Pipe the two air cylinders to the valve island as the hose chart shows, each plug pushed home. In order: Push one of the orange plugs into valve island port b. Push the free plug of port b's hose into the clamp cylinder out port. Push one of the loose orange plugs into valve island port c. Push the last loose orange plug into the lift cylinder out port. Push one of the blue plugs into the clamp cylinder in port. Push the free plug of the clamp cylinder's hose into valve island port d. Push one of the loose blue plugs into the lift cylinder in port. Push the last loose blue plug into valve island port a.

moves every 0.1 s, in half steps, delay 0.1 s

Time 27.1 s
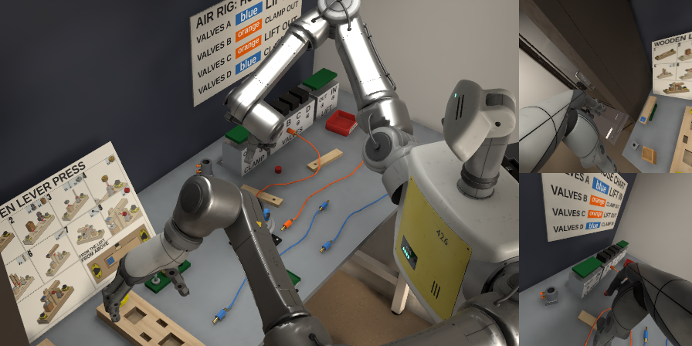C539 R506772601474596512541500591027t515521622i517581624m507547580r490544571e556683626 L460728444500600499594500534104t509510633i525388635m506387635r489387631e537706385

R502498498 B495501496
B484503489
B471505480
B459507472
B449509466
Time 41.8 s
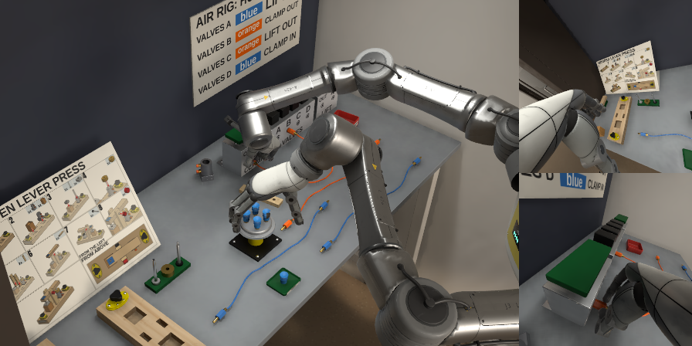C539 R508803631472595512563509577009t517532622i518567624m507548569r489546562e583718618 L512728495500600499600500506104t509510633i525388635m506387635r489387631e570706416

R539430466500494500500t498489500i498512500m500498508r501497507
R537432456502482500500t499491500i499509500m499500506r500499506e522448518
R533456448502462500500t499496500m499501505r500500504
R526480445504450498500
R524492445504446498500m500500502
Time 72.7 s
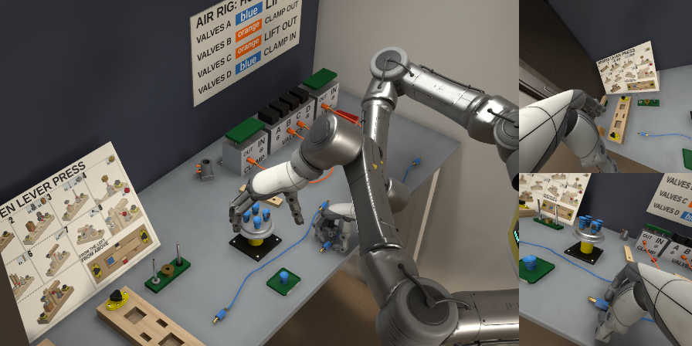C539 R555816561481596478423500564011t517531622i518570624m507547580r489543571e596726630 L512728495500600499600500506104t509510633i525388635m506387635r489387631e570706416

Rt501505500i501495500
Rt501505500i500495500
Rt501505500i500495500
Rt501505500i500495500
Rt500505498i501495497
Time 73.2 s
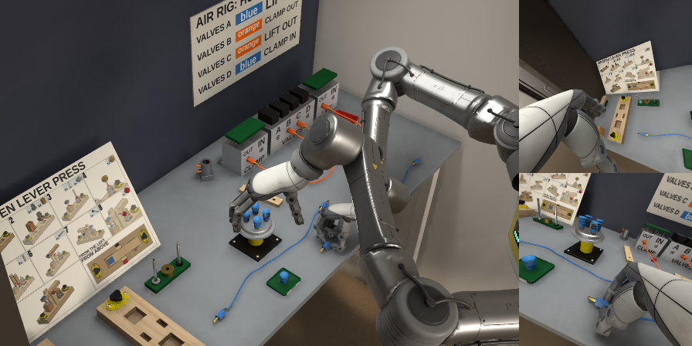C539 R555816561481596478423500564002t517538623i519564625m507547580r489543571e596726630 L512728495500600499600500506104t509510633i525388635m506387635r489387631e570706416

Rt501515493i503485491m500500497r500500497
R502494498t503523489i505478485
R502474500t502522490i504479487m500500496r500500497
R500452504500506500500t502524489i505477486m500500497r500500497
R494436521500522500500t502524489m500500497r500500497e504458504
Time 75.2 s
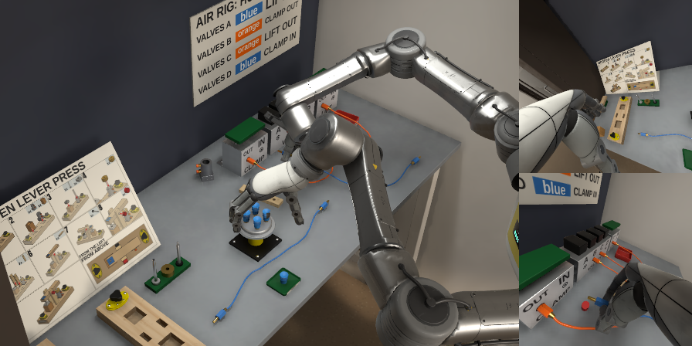C539 R529798632472596509557509582000t518540621i519562623m507549568r489547560e602716634 L512728495500600499600500506104t509510633i525388635m506387635r489387631e570706416

R473538531500514502500t502524489
R482532516502508502500t502524489
R490518505t502524489
Rt502524489
R502498498t502524489
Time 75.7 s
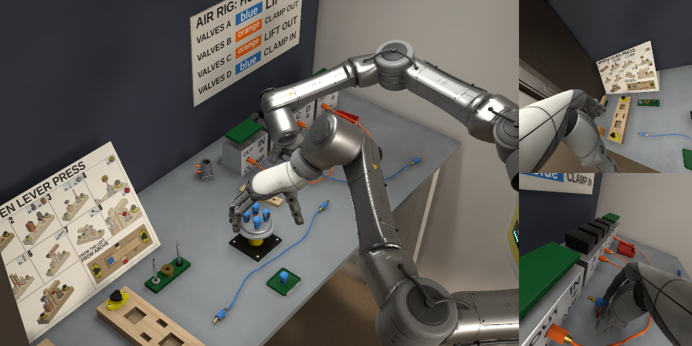C539 R524805637472595512563509577000t518540621i519562623m507549568r489547560e598721632 L512728495500600499600500506104t509510633i525388635m506387635r489387631e570706416

Rt502524489
Rt502524489
Rt502524489
Rt502524489
Rt502524489
Rt502524489
R502496498t502524489
Rt502524489
Rt502524489
Rt502524489
R498498500500502500500t502524489
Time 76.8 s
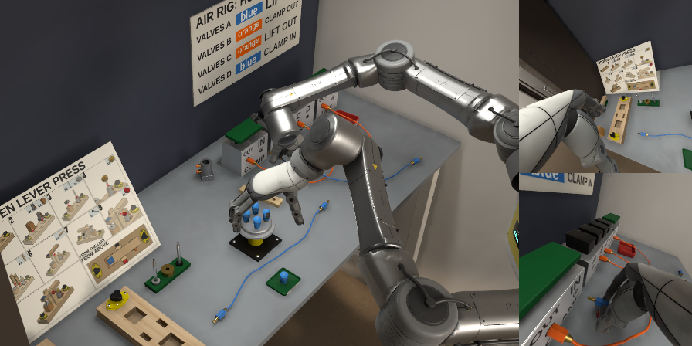C539 R524805637472595512563509578000t518540621i519562623m507549568r489547560e597722631 L512728495500600499600500506104t509510633i525388635m506387635r489387631e570706416

R490502505500504502500t502524489
R485504508t502524489
R485502510t502524489
R487498509t502524489
R491496507t502524489
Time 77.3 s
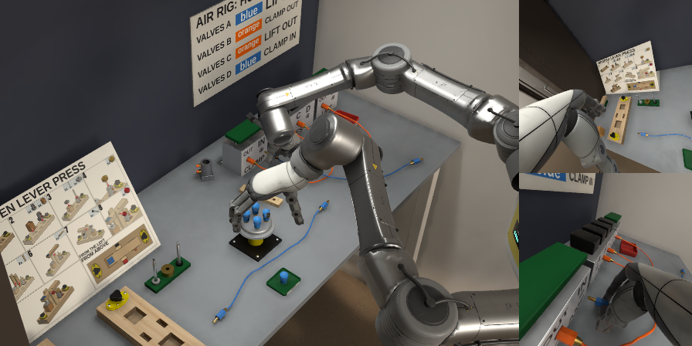C539 R520806639472595512564509576000t518540621i519562623m507549568r489547560e595723630 L512728495500600499600500506104t509510633i525388635m506387635r489387631e570706416

R491496507t502524489
R491498507t502524489
R492498505t502524489
Rt502524489
Rt502524489
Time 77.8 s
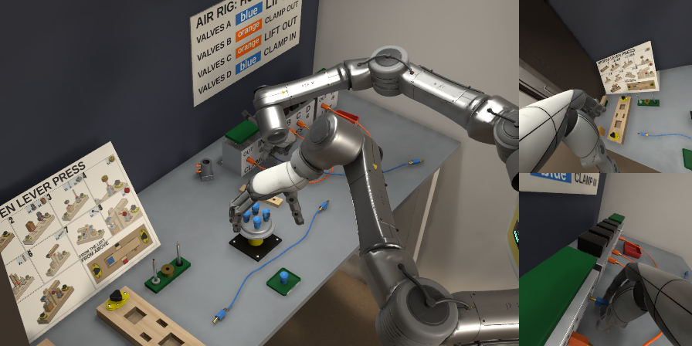C539 R518806641472595512564509576000t518540621i519562623m507549568r489547560e594724628 L512728495500600499600500506104t509510633i525388635m506387635r489387631e570706416

Rt502524489
Rt502524489
R500496500t502524489
R496496502t502524489
R490496505t502524489
R489496507t502524489
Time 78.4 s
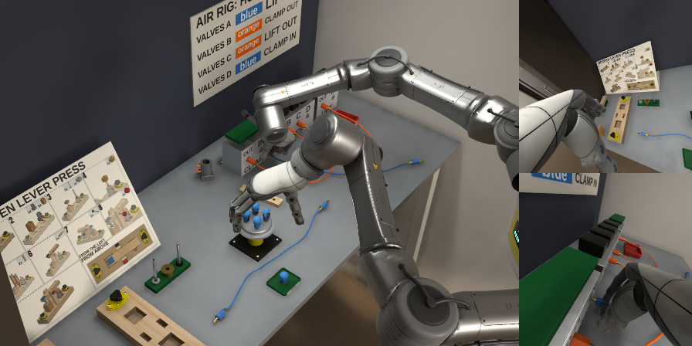C539 R517806642472595512564509576000t518540621i519563623m507549568r489547560e593724628 L512728495500600499600500506104t509510633i525388635m506387635r489387631e570706416

R491496507t502524489
R489496509502500502500t502524489
R487498509t502524489
R487498509t502524489
R489498509t502524489
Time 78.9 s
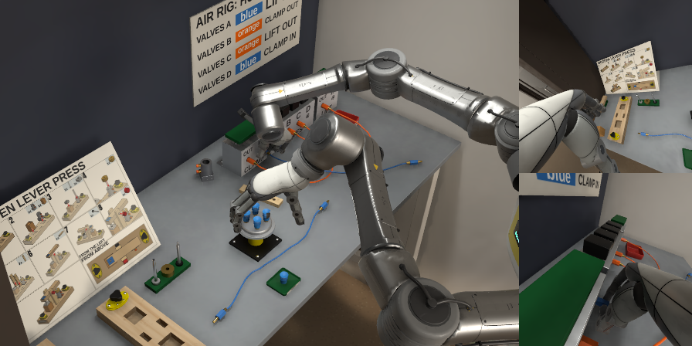C539 R515806643472595513564508576000t518540621i519563622m507549568r489547560e592725626 L513728495500600499600500506104t509510633i525388635m506387635r489387631e570706416

R489496509t502524489
Rt502524489
Rt502524489
Rt502524489
Rt502524489
Rt502524489
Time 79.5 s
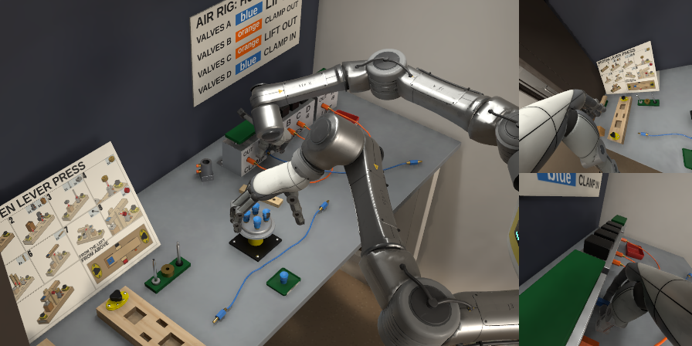C539 R515806643472595513564508576000t518540621i519563622m507549568r489547560e591725626 L513728495500600499600500506104t509510633i525388635m506387635r489387631e570706416

R494498505t502524489
R504496498t502524489
R510496495t502524489
Rt502524489
R506496495t503524489
Rt503524489
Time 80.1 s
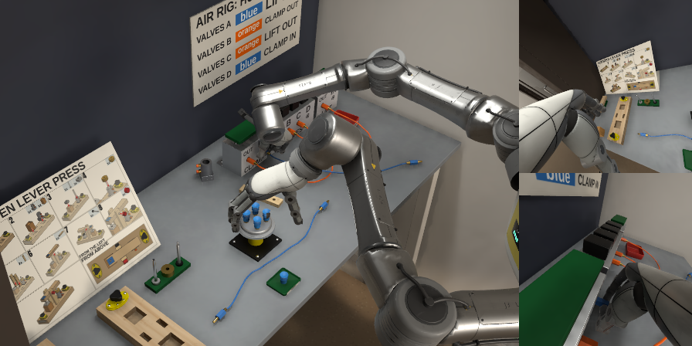C539 R515806643471595513564509576000t518540621i519562623m507549568r489547560e592724627 L512728495500600499600500506104t509510633i525388635m506387635r489387631e570706416

Rt503524489
Rt501513496i502487494
R504496498t500500499i500499500
R504496498500500500500t500499500i500501500
hold
R504498496t500500499i500500499
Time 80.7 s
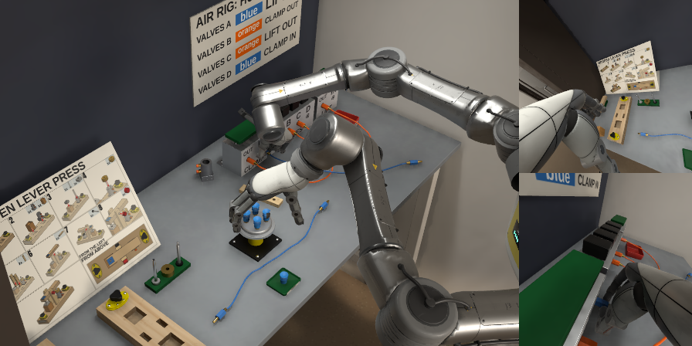C539 R515806643472595513564509576003t518537621i519564623m507549568r489547560e592724627 L512728495500600499600500506104t509510633i525388635m506387635r489387631e570706416

Ri500500499
R511490493t499496500i499505500m500500501
R524476483t498490501i499510500m500499506r500498505
R536454476500502500500t497486501i498514500m500498508
R543430471500506500500t498487501i499512500m500498508r500499506
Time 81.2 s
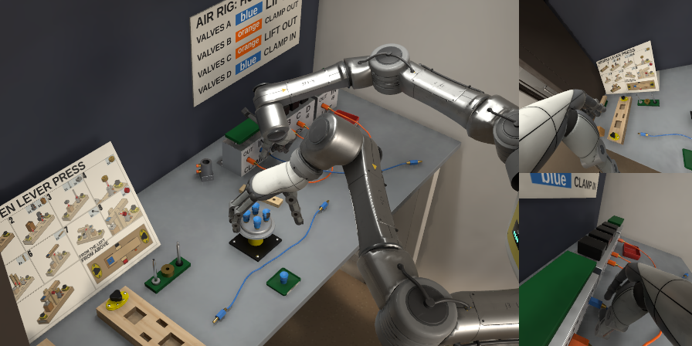C539 R521800639471595514565509576019t516526622i517576623m507547574r489545564e596721630 L512728495500600499600500506104t509510633i525388635m506387635r489387631e570706416

R550426477500520498500m500500506r500499506
R555446486500538498500m500500504r500499505
R560468498500552498500m500501503r500498504
R569482505500556496500i499500500r500499502
R579488508500558496500
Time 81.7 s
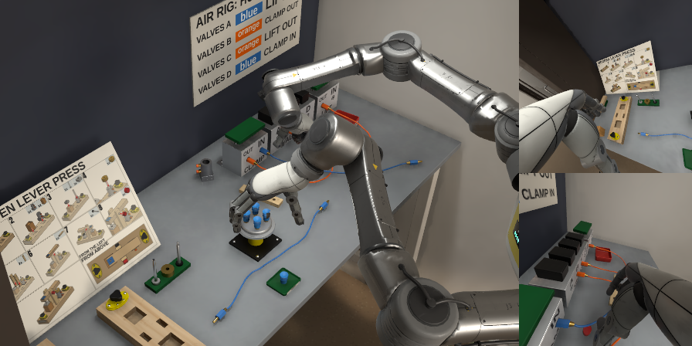C539 R535790638478595522586508550027t515521622i517581623m507547580r489543571e601715634 L512728495500600499600500506104t509510633i525388635m506387635r489387631e570706416

R592494510498558496500
R598498510498558496500
R598498510498558496500
R596498510498558496500
R596498510497556494500
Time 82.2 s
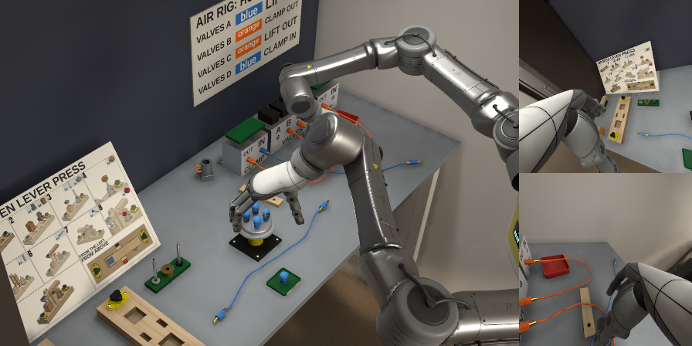C539 R560789640494596529600507499027t515521622i517581623m507547580r489543571e614714641 L512728495500600499600500506104t509510633i525388635m506387635r489387631e570706416

R596498512497556494500
R594498512498558496500
R596498512498558498500
R596496512498558498500
R596496512496558496500
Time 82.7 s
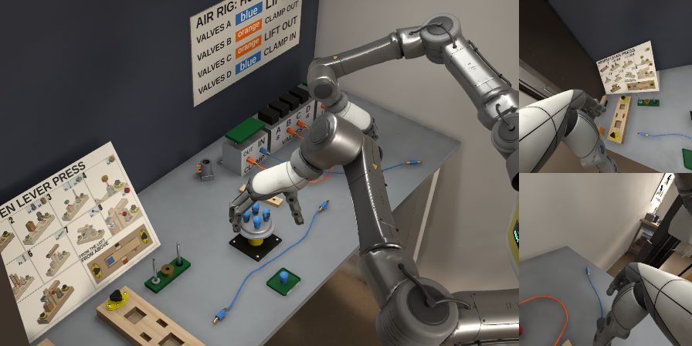C539 R586789643511596527586505449027t515521622i517581623m507547580r489543571e632708647 L512728495500600499600500506104t509510633i525388635m506387635r489387631e570706416

R596496514496558496500
R598498516498558496500
R598498514498558498500
R594506514498556498500
R590524514498554498500
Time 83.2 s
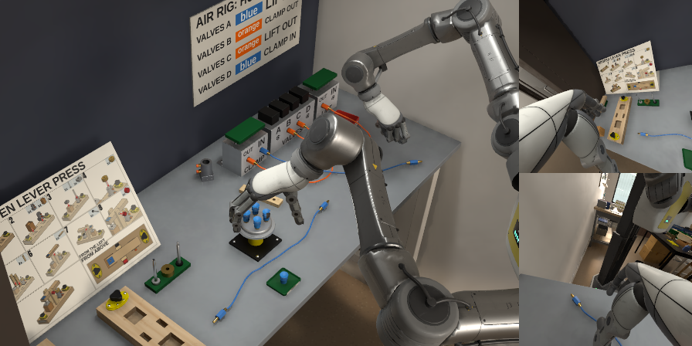C539 R612790646525596516549502413027t515521622i517581623m507547580r489543571e651694647 L512728495500600499600500506104t509510633i525388635m506387635r489387631e570706416

R574546512498548498500
R551564509498538500500
R533568507498526502500
R523556504500516502500
R514536500500510500500
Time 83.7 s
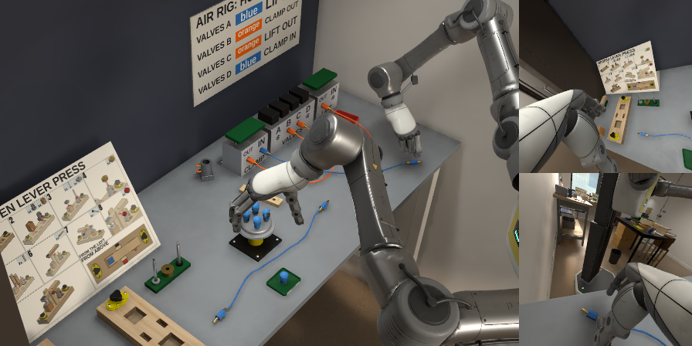C539 R624805648529596506520500402027t515521622i517581623m507547580r489543571e652695647 L512728495500600499600500506104t509510633i525388635m506387635r489387631e570706416

hold
R504500498
hold
hold
R502508500500496502500t500503500i500497500
